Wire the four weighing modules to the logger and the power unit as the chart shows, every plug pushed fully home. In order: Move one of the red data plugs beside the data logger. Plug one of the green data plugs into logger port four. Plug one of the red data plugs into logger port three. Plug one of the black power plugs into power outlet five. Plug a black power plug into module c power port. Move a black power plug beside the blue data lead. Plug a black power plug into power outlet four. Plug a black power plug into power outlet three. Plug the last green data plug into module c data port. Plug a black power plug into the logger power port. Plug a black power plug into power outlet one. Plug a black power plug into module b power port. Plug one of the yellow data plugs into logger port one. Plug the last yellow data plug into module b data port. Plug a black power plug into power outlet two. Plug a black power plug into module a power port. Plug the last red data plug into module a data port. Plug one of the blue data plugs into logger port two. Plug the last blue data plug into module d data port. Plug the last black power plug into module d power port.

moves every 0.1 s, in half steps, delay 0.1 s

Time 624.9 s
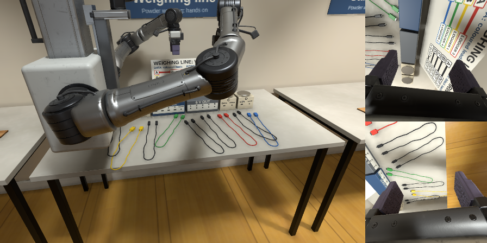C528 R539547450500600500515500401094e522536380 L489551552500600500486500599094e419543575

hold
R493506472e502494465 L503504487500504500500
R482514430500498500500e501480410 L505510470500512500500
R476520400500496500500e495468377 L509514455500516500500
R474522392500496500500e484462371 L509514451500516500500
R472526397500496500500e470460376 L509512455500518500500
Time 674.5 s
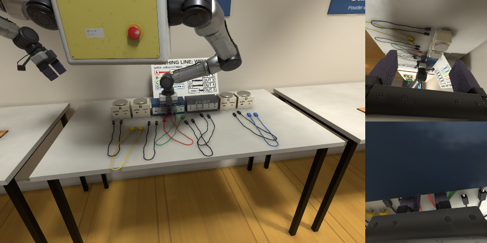C528 R480627514500600501599500516026e554549502 L358563486547588508486499599094e303474428

R504468494
R508456494
R530456494
R559464492498500501503
R579480496
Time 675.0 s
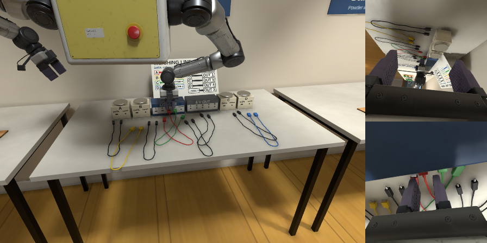C528 R483619513500600501599500516026e559544503 L358563487547588508486499599094e303474428

R586492501
R584500502e561464465
R586502501500500500497
R589502502
R590500501
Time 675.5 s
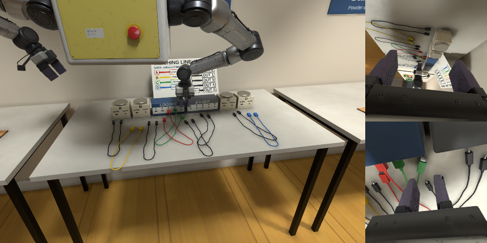C528 R505616513500600500599500516029e576535493 L358563487547588508486499599094e303474427

R589500502
R589500502
R589500502e539462458
R590500501
R590502501
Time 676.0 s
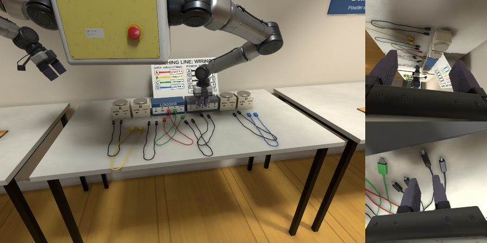C528 R529616513500600500599500516024e589526480 L358563486547588508486499599094e303474428

R589502499
R589502498
R589502498
R589500499501500497500
R588500500
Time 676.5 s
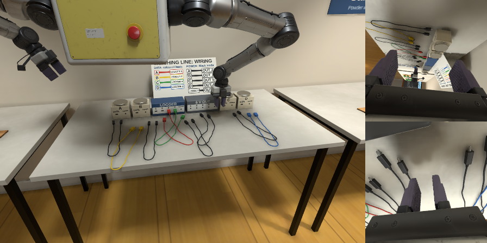C528 R552617513500600500599500516024e597518468 L358563486547588508486499599094e303474427

R584502502
R578510503
R553524502e500498500
R527536500e494508514
R507534501500500500500
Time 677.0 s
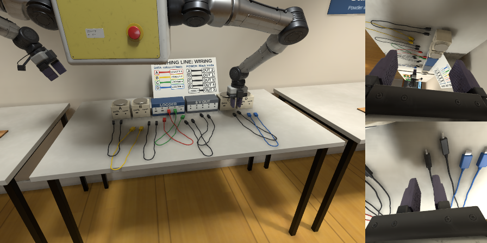C528 R573619513500600501599500516024e599515462 L358563486547588508486499599094e303474428

R502526499
R500512500
hold
R500500500
hold
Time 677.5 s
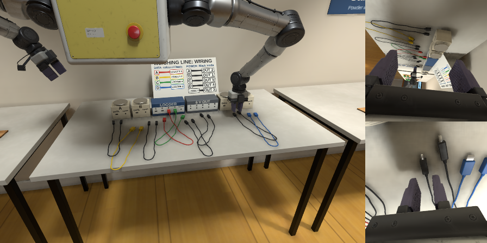C528 R574625514500600501599500516024e598517465 L358563486547588508486499599094e303474428

hold
R498506501
R497512504
R497520508500502500500
R498526510500504500500
R497528508
R497526504
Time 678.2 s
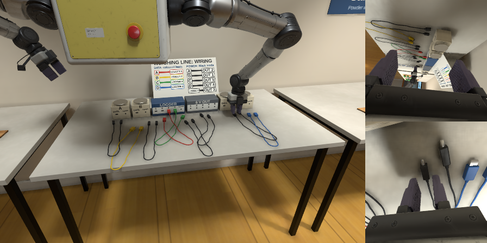C528 R573629515500600500599500514024e597520467 L358563486547588508486499599094e303474428

R498520501
R500516500
R500512500
R500508500
hold
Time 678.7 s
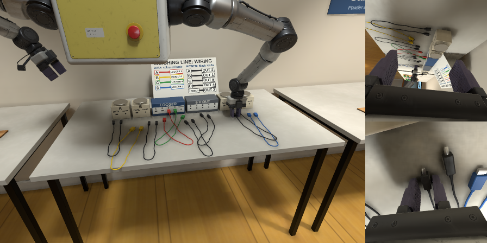C528 R573634515500600500599500514024e595523469 L358563486547588508486499599094e303474428

hold
hold
R502500499500500500476
hold
hold
hold
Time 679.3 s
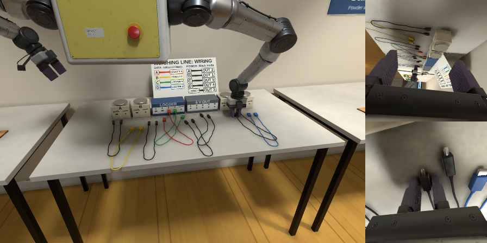C528 R573634515500600500599500514018e595523469 L358563486547588508486499599094e303474428

hold
hold
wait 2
R500492500
R500484500
R500470500
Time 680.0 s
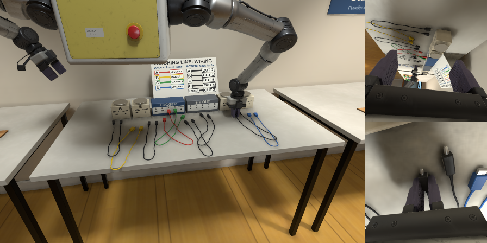C528 R573633515500600500599500514012e595523469 L358563486547588508486499599094e303474428

R494462501
R477462498
R458470492
R444484488500498500500
R439496486
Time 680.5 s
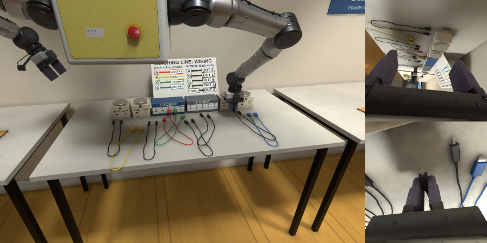C528 R567625514501600501599499514012e597519466 L358563486547588508486499599094e303474428

R438502489e490510521
R442504492
R449506501498498501500
R456510511
R470510524
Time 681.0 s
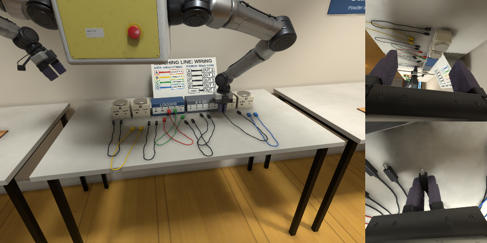C528 R552626512500600500599500515012e595522471 L358563486547588508486499599094e303474428

R483508533
R492504533
R494504532
R495502525
R497502520502498499500
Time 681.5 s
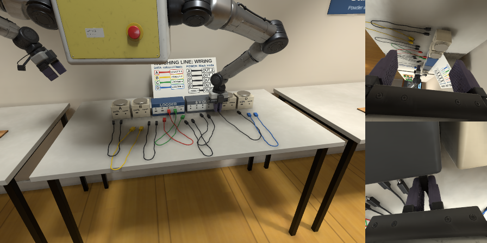C528 R548627520500600500599500515012e591526477 L358563486547588508486499599094e303474428

R497500513
R497500508
hold
hold
hold
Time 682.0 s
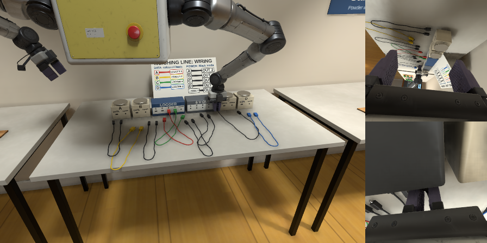C528 R548627523501600501599499516012e590526479 L358563486547588508486499599094e303474428

R501502502
R502502504
R500502504
R500500504
R499498507
R497498508
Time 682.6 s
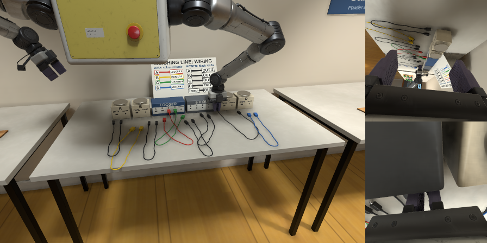C528 R548628524501600500599499516012e589527480 L358563486547588508486499599094e303474428

R497500508
R497500508
R497500508
hold
hold
R498500510
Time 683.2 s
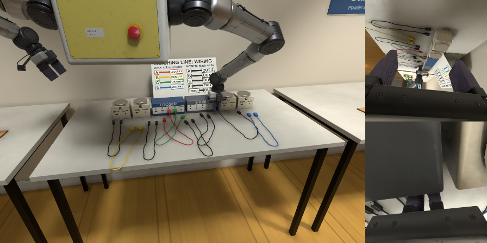C528 R548628525501600500599499516012e589527480 L358563486547588508486499599094e303474428

R497500513
R497500515
R496500518
R497502520503500501500
R495502521
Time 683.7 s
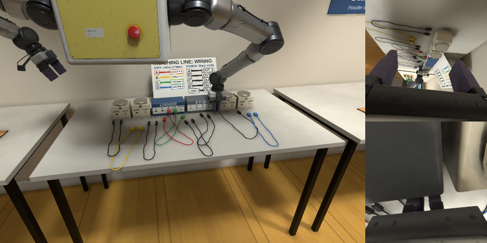C528 R548628526501600500599499516012e588527481 L358563486547588507486499599094e303474428

R496502518
R495502521
hold
hold
R495502521503500501500
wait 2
R497502515
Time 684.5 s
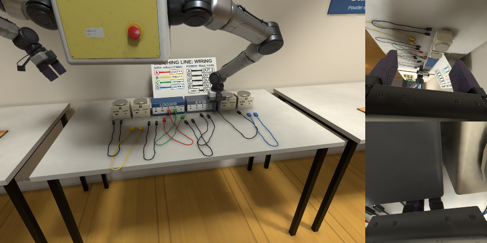C528 R548628526500600500599500516012e588527481 L358563486547588507486499599094e303474428

R497502513
R497502508
R497502504
R499500498500500500500
R500500496
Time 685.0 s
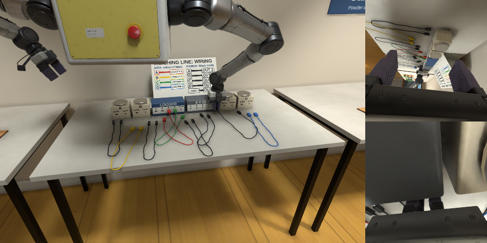C528 R548628526500600501599500516012e588527481 L358563486547588508486499599094e303474428

R499500494
hold
hold
R499500494500500500515
R499500494498500501510
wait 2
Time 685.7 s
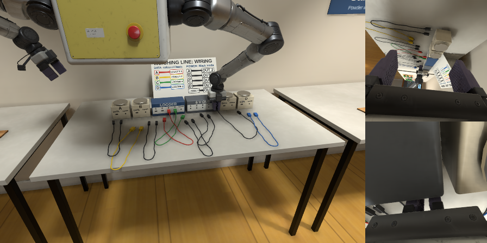C528 R548628526500600501599500515012e589527480 L358563487547588508486499599094e303474428

hold
hold
hold
hold
R502492499
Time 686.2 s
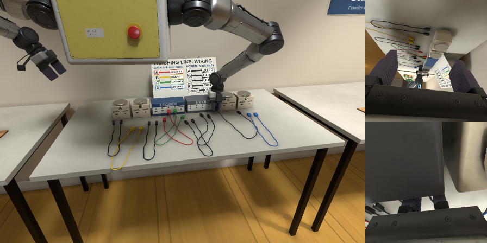C528 R547628525500600500599500516022e589527480 L358563486547588508486499599094e303474428

R503482496
R504468494e512478494
R507460492500498500500e516472487
R525456492500496500500e521468476
R549464491500492500505
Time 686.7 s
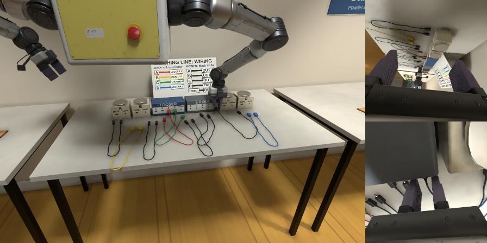C528 R549620524500600500599500517022e591523478 L358563486547588508486499599094e303474427

R571480489500492500500
R582494490500492500500
R586500492500490500500
R584502493500490500497
R580506493500492500500
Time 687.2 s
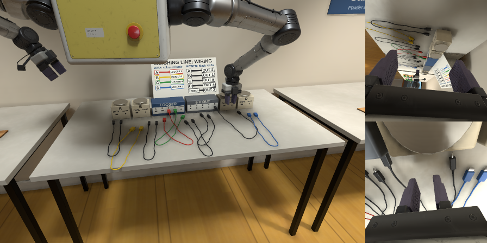C528 R568617522500600500597500525027e597516469 L358563486547588508486499599094e303474428

R572512492500492500500
R549524495502492499500
R527536500501494497500
R508536503
R501524502
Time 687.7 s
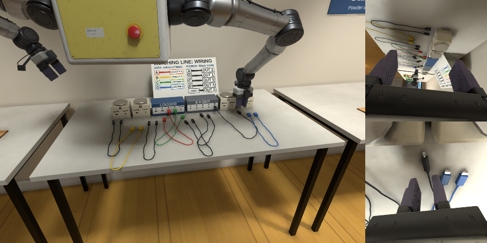C528 R582623521500600500595499531024e598517466 L358563486547588508486499599094e303474428

R500512500500500500500e497502511
hold
hold
hold
R500504500
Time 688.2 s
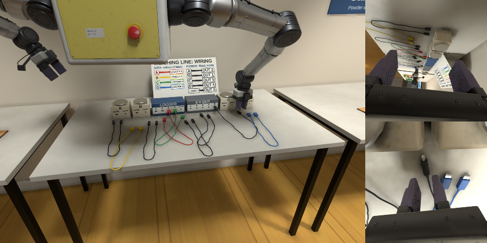C528 R582625521500600500595499531024e597518468 L358563486547588508486499599094e303474428

R499510503
R498518505
R497524508
R498526505
R499524503
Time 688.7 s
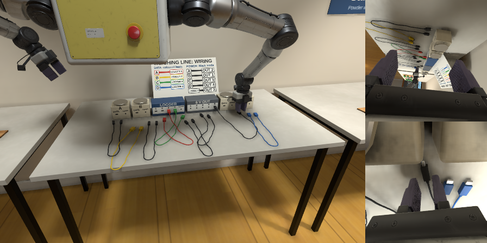C528 R582629522500600500595499531024e596520470 L358563486547588508486499599094e303474428

R501520502
R501516502
R503512501
R500508500
hold
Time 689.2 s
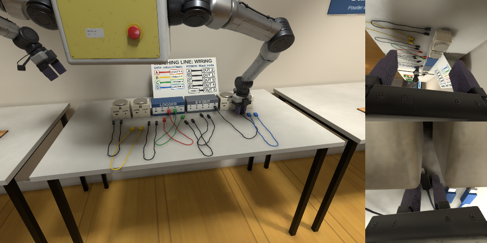C528 R582634522500600500595499531024e594523472 L358563486547588508486499599094e303474428

hold
hold
R502500499500500500476
hold
R500500500
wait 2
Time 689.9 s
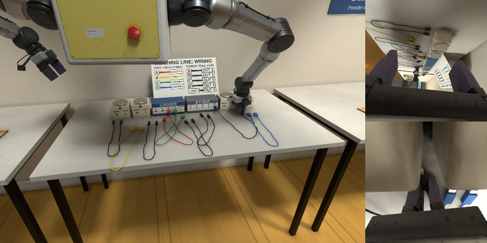C528 R582634522500600500595499531012e594524472 L358563486547588508486499599094e303474428

hold
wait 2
R500494500
R500488500
R502480499
R499476498
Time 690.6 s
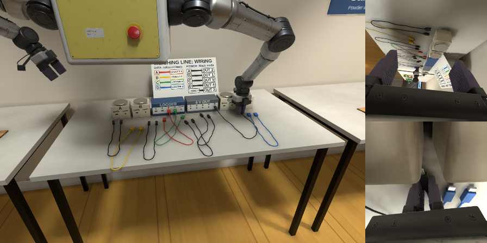C528 R582632522501600500595499531012e594523472 L358563486547588508486499599094e303474428

R491472496500508500500
R479474495501516502500
R470484498499520503500
R467496501498520501500
R472502512
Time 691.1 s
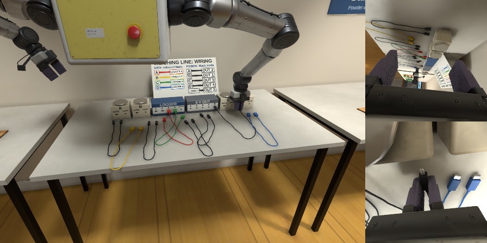C528 R577627522500600500598500520012e596520469 L358563486547588508486499599094e303474428

R486504521500504500500
R494502523
R497502520
R497502515
R498502510
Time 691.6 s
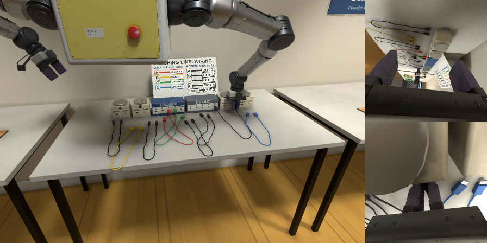C528 R574627526500600500599500516012e594522473 L358563486547588508486499599094e303474428

R500500504
hold
hold
R502500504
R503500505
R501500506e497496511
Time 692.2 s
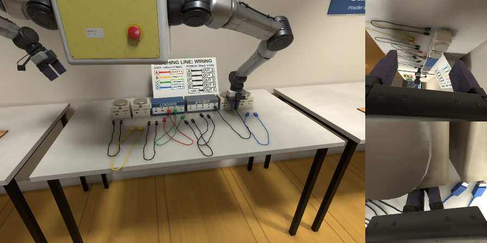C528 R574627527500600500599500516012e594522474 L358563486547588508486499599094e303474428

R501502506
R499500507
R497502508
R498502510
R499504512
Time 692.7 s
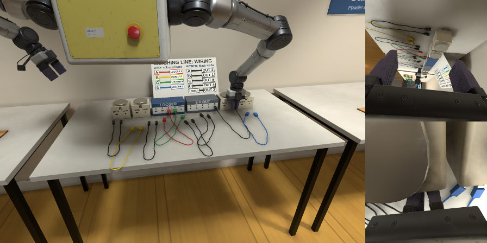C528 R574627529500600500599500516012e593522475 L358563486547588508486499599094e303474428

R498504510
hold
hold
R498504510
R498504514
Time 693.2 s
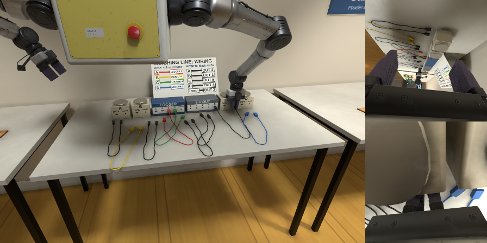C528 R574627529500600500599500517012e593522476 L358563486547588507486499599094e303474428

R497504517
R498502519502502499500
R498504519
R498502519
R497502520
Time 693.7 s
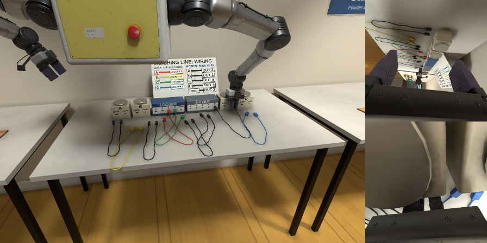C528 R574627531500600500599500516012e592522477 L358563486547588507486499599094e303474428

R497502521
hold
R498502523503500501500
hold
hold
R498502519
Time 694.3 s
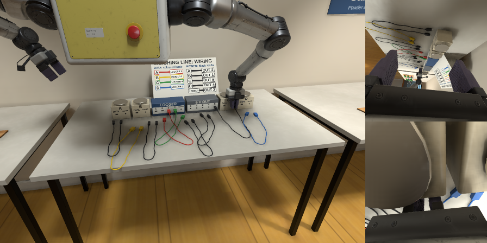C528 R574627531499600500599501516012e592522477 L358563486547588507486499599094e303474428

R498502514
R500502509
R500502504
R500502500
R501502497500500500500
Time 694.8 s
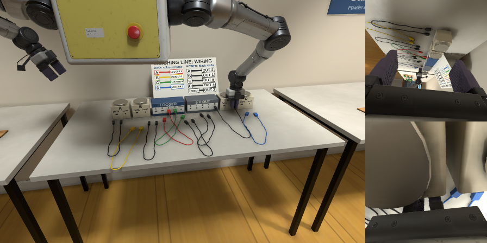C528 R574627531499600501599501516012e592522476 L358563486547588508486499599094e303474428

R500502496
hold
hold
R500502496499500498515
R500502496497500499510
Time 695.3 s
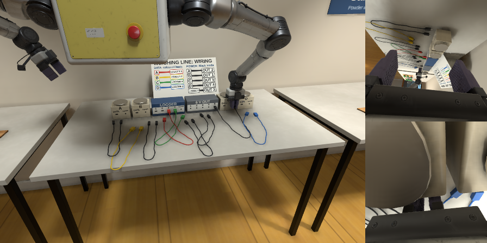C528 R574627531499600501599500516012e593522476 L358563487547588508486499599094e303474428

hold
hold
R501502497500500500500
hold
hold
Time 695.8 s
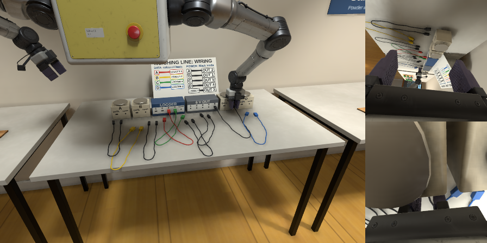C528 R574628530500600500599500516022e592522476 L358563486547588508486499599094e303474428

hold
R500490500
R499480498
R500466496
R495458491
R478456482500498500500
